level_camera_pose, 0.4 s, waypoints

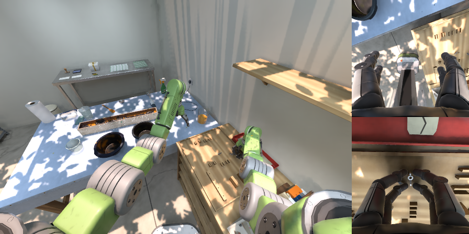R 467 810 450, 0 100 0, 44 0 -90, 10, tips 18 -13 146, 18 13 147, -18 12 147, -18 -13 147. L 2 544 519, 0 100 0, 100 0 6, 126, tips 18 74 147, 18 -74 147, -18 -74 147, -18 74 147. Base. Camera 837, 0 69 73, 100 0 0
R617703363500600500544500410010t500500500i500500500m500500500r500500500 L500636380500600500600500506126t500500500i500500500m500500500r500500500 B500500500

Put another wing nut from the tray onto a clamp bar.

R617703363500600500545500411010t500501500r500501500
